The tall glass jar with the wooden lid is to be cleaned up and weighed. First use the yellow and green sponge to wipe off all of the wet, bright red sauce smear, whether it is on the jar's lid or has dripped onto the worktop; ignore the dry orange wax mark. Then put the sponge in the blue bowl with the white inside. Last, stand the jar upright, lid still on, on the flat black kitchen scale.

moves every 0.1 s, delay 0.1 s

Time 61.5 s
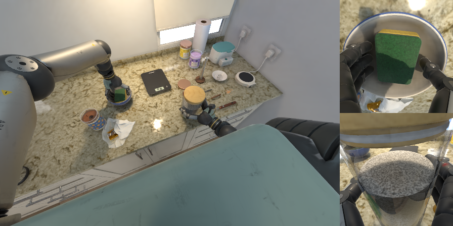C560 R529632336434509574575500567089t500447645i523553647m500554647r477555647e623598227 L426647365500600500598500520079t500549645i523453647m500452647r477452647e423548293

L499499497
hold
L499498497
hold
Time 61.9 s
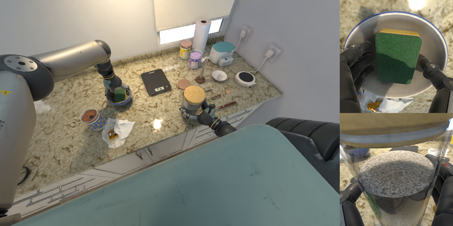C560 R529632336434509574575500567089t500447645i523553647m500554647r477555647e623598227 L426647365500600500598500520078t500549645i523453647m500453647r477452647e423548293

hold
L500499497
hold
R499496499 L500497498
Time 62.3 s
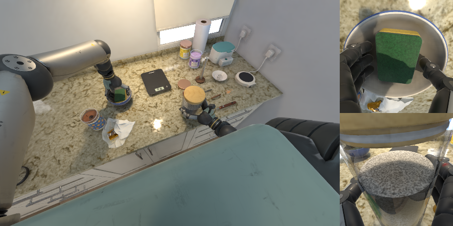C560 R529632336434509574575500567089t500447645i523553647m500554647r477555647e623598227 L426647364500600500598500520078t500549645i523453647m500453647r477452647e423547293

R498496500 L500495498
R496496503 L500491498
R495496505 L500488497
R493495508 L500483498
